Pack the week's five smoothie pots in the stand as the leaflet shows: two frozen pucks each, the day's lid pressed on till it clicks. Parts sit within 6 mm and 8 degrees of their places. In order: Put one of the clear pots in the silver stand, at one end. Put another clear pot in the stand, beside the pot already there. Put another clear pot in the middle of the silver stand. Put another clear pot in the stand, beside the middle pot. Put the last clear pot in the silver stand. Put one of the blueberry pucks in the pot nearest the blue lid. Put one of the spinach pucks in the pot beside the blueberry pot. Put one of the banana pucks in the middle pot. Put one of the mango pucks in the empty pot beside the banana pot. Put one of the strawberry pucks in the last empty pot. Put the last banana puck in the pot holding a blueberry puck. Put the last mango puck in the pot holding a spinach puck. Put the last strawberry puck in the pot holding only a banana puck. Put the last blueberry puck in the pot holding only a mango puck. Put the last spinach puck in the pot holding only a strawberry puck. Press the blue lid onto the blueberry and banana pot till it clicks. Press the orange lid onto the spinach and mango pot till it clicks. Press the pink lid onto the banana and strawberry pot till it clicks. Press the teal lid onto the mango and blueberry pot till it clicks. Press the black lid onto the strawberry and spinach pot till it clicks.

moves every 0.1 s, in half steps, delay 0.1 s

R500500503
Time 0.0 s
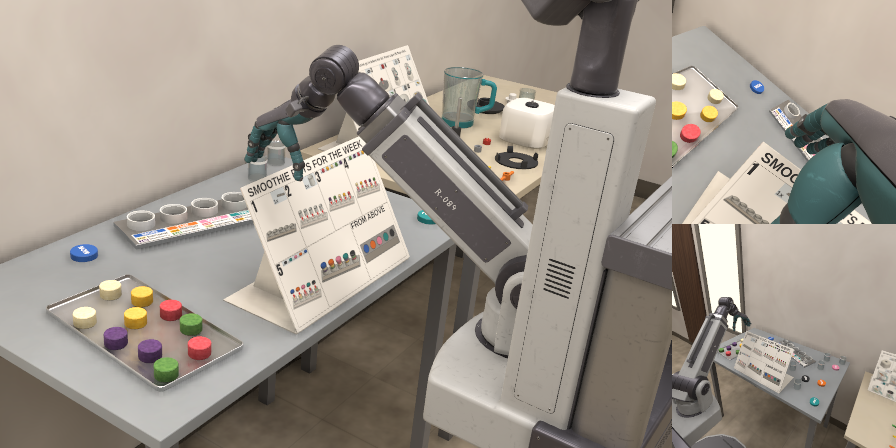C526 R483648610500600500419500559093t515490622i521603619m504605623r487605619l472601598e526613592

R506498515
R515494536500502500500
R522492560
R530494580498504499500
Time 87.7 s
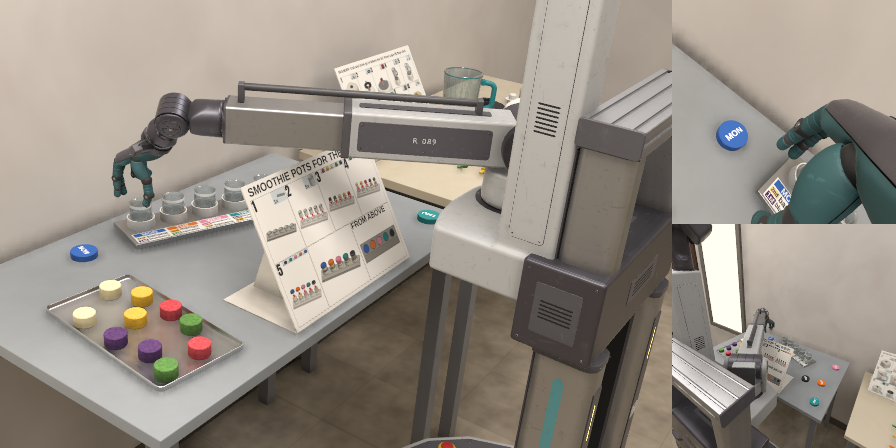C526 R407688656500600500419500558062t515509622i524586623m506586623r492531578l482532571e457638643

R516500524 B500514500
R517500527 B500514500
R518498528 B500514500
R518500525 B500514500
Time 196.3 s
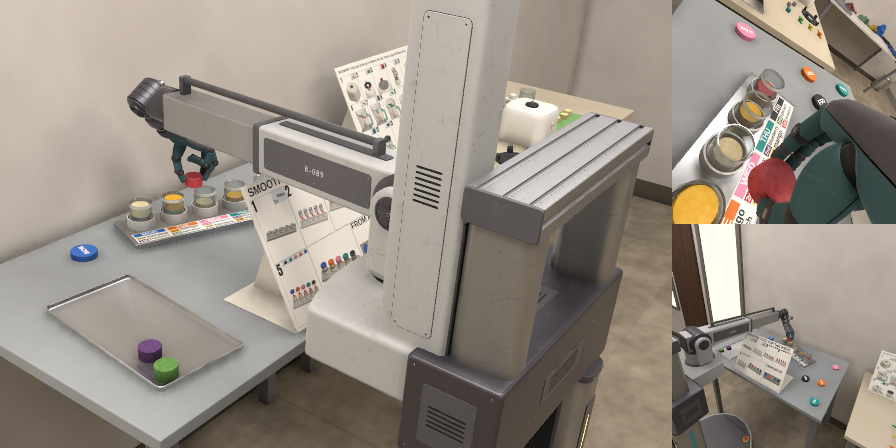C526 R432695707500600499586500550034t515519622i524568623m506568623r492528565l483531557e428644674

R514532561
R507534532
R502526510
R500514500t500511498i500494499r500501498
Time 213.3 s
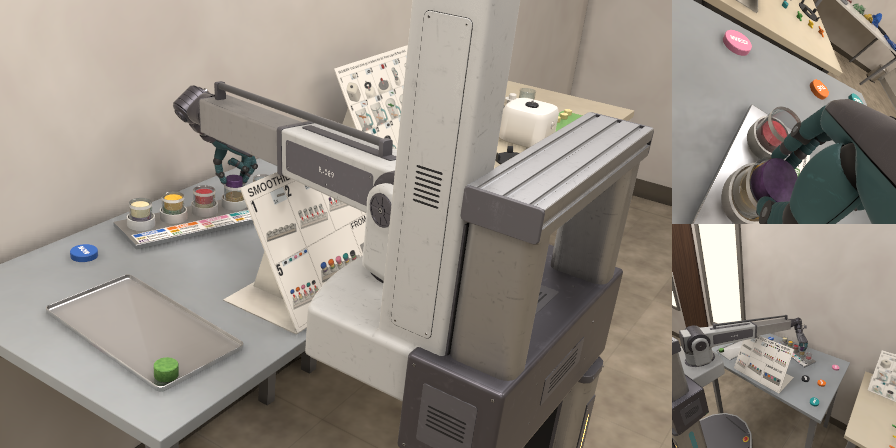C526 R452707732500600500590500544035t515520622i523569623m507571622r492528564l483531556e444655697

hold
Rt500506499i500497499m500497499r500500499
Rt501500500i500501500m500499500r500500501
Rt500499500m500501500r499500500
Rr500500499
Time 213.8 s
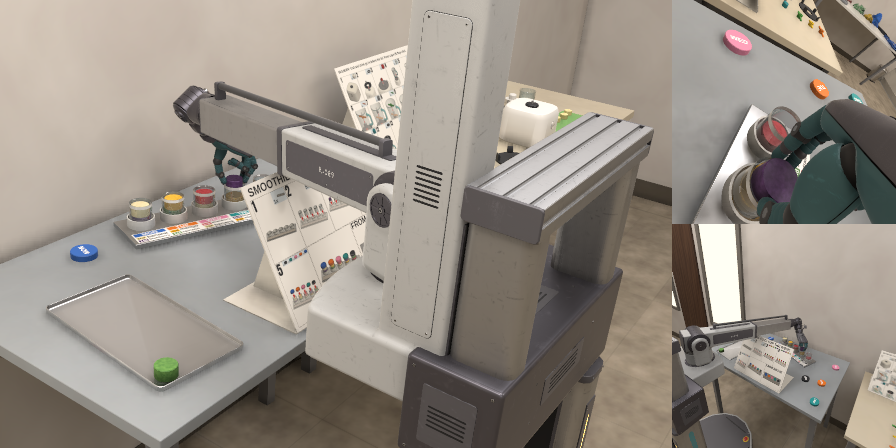C526 R452707732500600500590500544036t515519622i524570623m507571622r492528565l483531556e444655697

Rt500499500i500501500m500501500r500500499
Ri500501500m500501500
Rt500495500i500505500m500505500r500500501l500500501
Rt500492500i500510500m500509500r500501506l500500502
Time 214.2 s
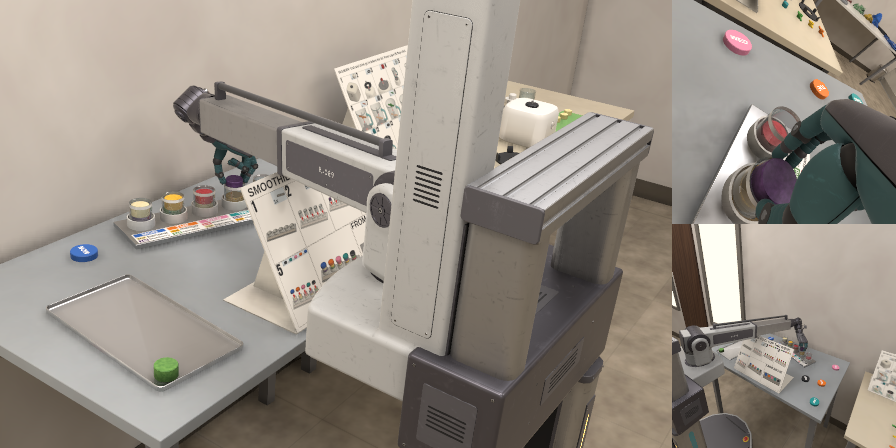C526 R452707732500600500590500544039t515518622i524571623m507573623r492528565l483531556e444655697

Rt500492500i500512500m500510500l500500508
Rt500496500r500500506l500499508
Rr499502508l499501509
Rt500501500r499502505
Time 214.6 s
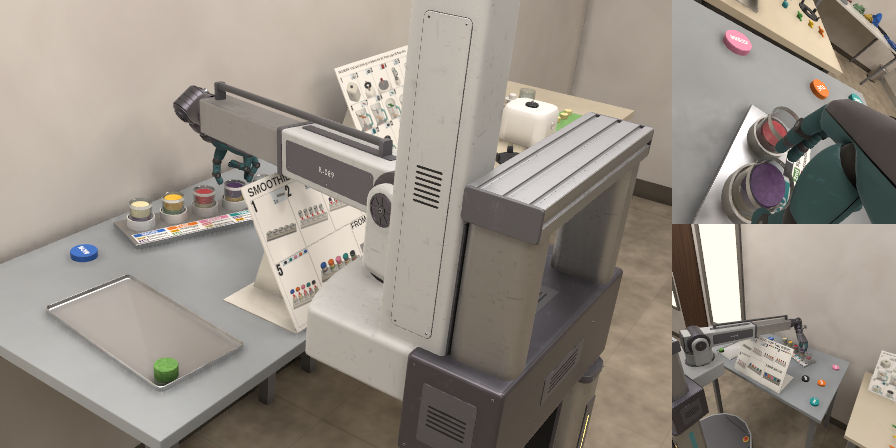C526 R452707732500600500590500544058t515510622i524583623m507583623r492529571l483530562e444655697

Rm500501500r499502504l500502505
Rr500501502
hold
Rl500501502
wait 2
R498476499l500500501
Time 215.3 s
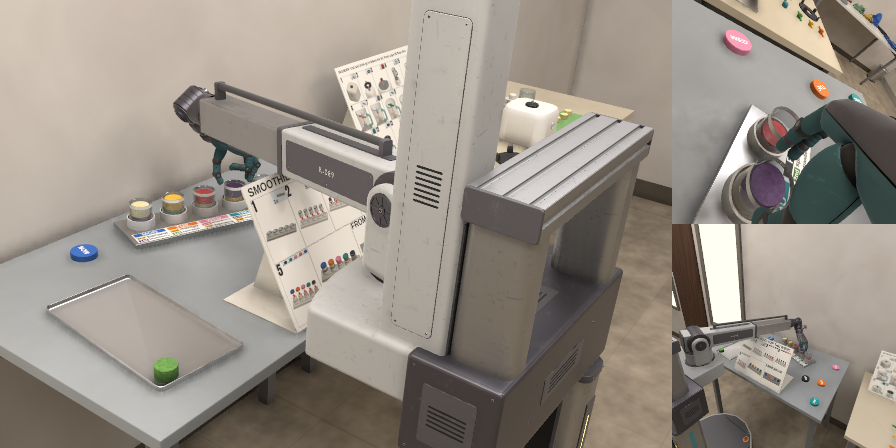C526 R452707732500600500590500544058t515511622i524584623m507584623r491531578l482532570e444655697

R497454495
R486454467500498500500
R473466436500496500500
R470482415500496500500
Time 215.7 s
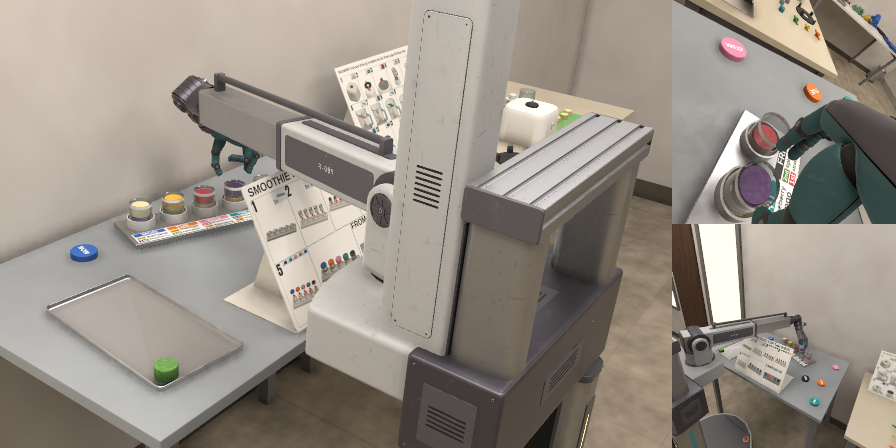C526 R451700729499600500590501544058t515511622i524584623m507584623r491531578l482532570e443648694

R470494408500496500500
R470498408498496499500
R468498408498496499500
R466498407498494499500
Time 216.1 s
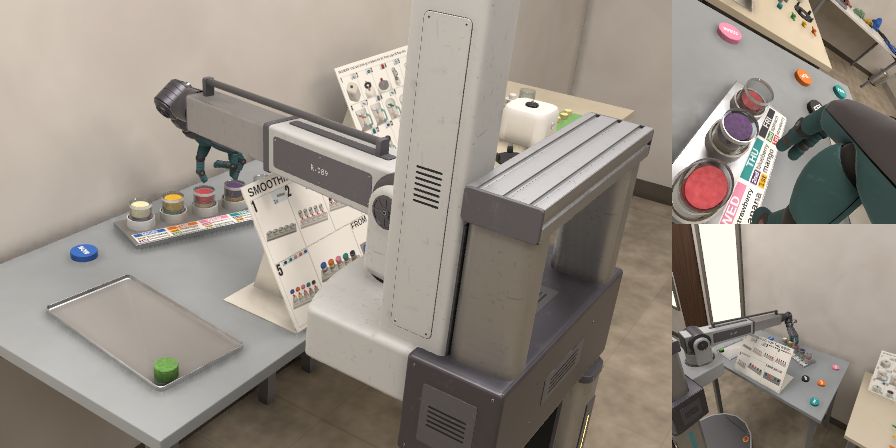C526 R444697710500600500588500547058t515511622i524584623m507584623r491531578l482532570e439646675

R468498408
R468500408499496502500
R466500409499494502500
R466500409
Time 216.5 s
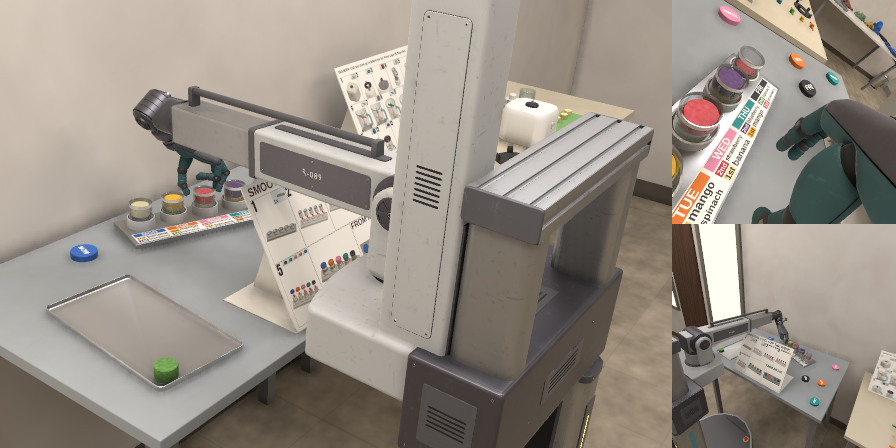C526 R437697689500600500586500551058t515511622i524584623m507584623r491531578l482532570e434646656

R468500408498496499500
R469500409498494499500
R469500406
R469500406497496500500
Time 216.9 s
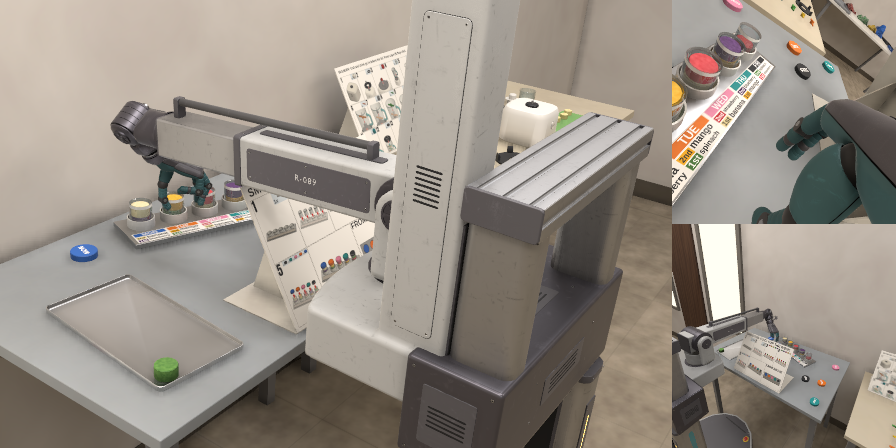C526 R430697669500600501584499554058t515511622i524584623m507584623r491531578l482532570e429646637

R468500408497494500500
R468500411
R467500412499496502500
R465500414499494502500
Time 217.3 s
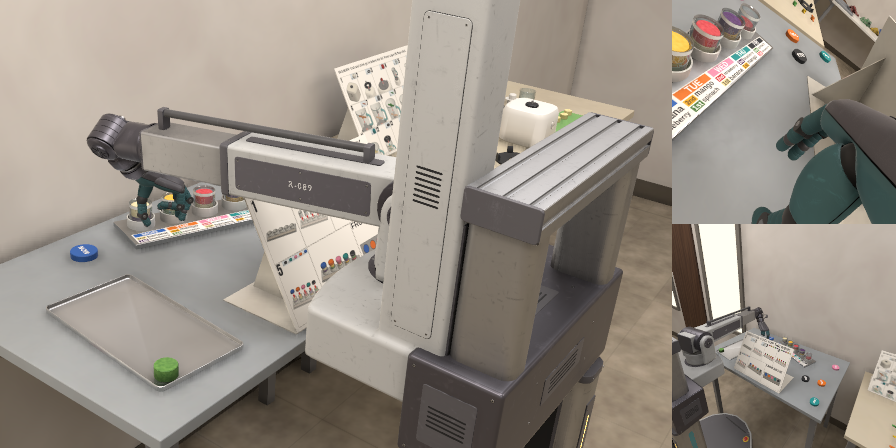C526 R423697648500600500582499557058t515511622i524584623m507584623r491531578l482532570e425646619

R468500413498494499500
R472504412498494499500
R476508410497494500500
R487512406499494502500
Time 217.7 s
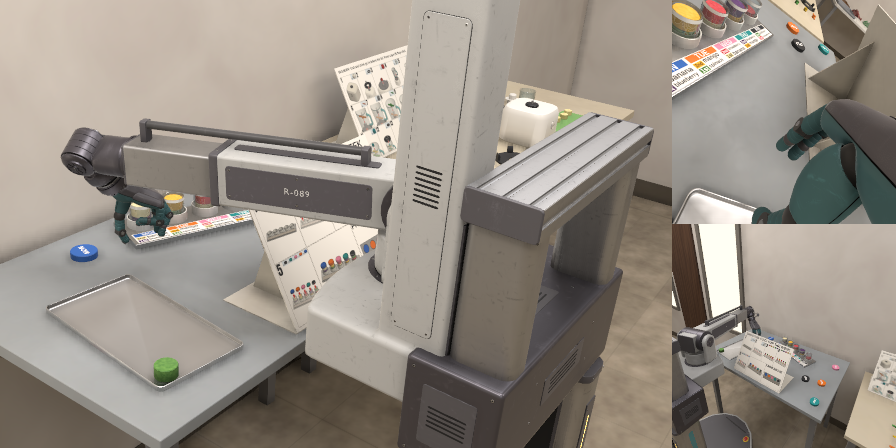C526 R416697628501600501580499560058t515511622i524584623m507584623r491531578l482532570e420646601

R500514406499494502500
R515518403497494500500
R525520404498494499500
R534520406498494499500
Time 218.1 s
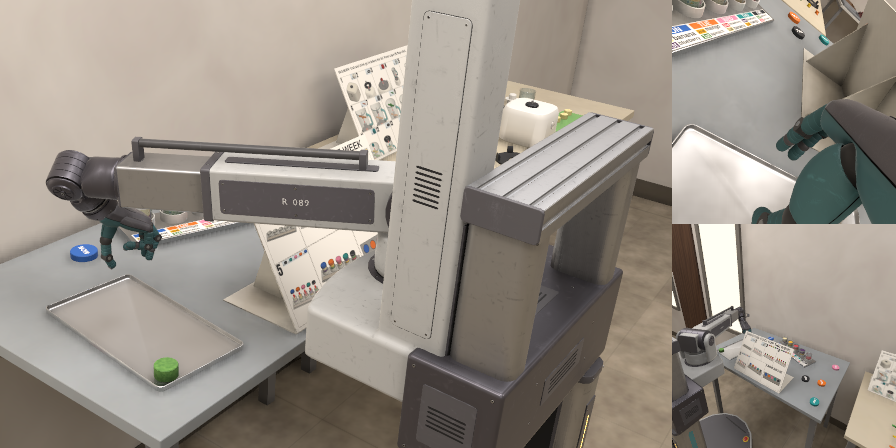C526 R416700607500600501577500564058t515511622i524584623m507584623r491531578l482532570e422648583

R537520411497494500500
R539520416497494500500
R538520414498492499500
R536522416498492499500
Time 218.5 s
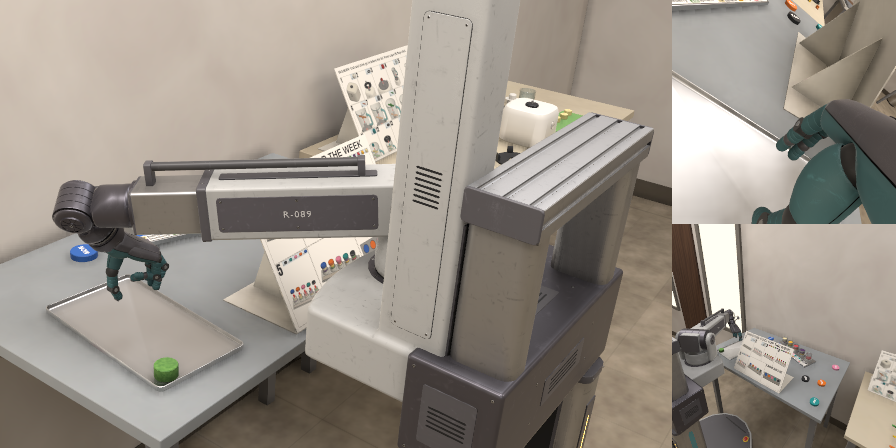C526 R424705587500600501574500568058t515511622i524584623m507584623r491531578l482532570e431652565

R536524416497494500500
R542528415497496500500
R548530420498496499500
R551542433
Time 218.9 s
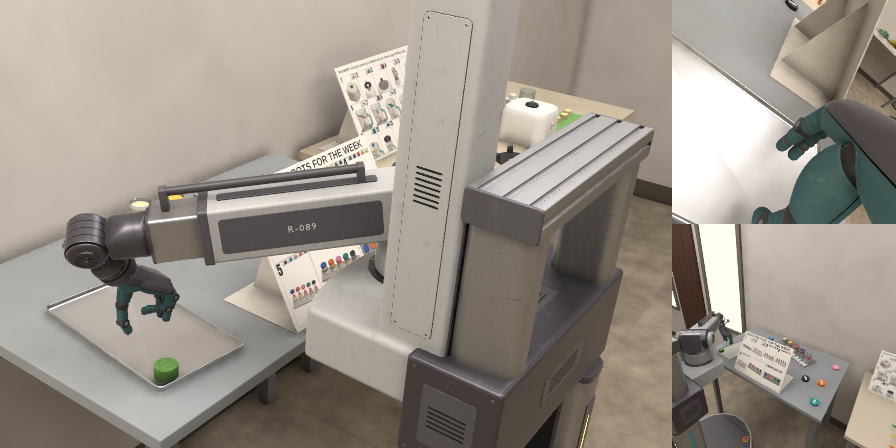C526 R432710568500600501570500571058t515511622i524584623m507584623r491531578l482532570e440656549

R545552449
R530548473
R515536492
R503518500
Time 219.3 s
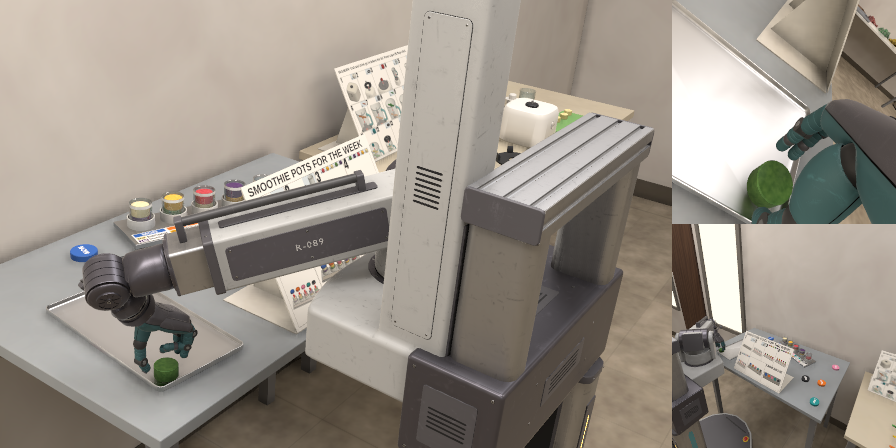C526 R441720556500600501569499572058t515511622i524584623m507584623r491531578l482532570e448664539

R500506503
hold
hold
hold
